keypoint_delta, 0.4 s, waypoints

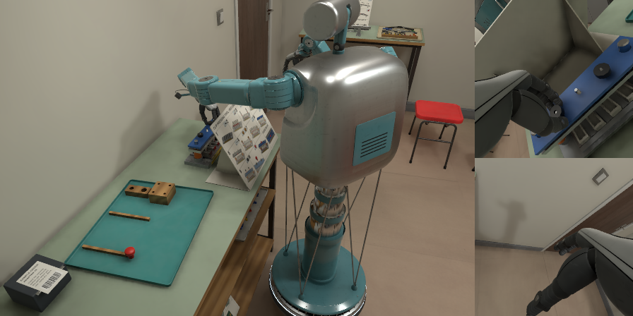R 247 655 1659, 0 100 0, -50 0 86, 96, tips 15 -12 123, 21 106 124, 4 106 125. L -148 777 1422, 0 100 0, -90 0 44, 20, tips 17 -29 124, 24 -63 125, 6 -65 125. Base. Camera 898, -2 57 82, 100 3 0

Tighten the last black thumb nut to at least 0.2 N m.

R500500500 L500500500492500467506501533t500503500i500497500m500496500
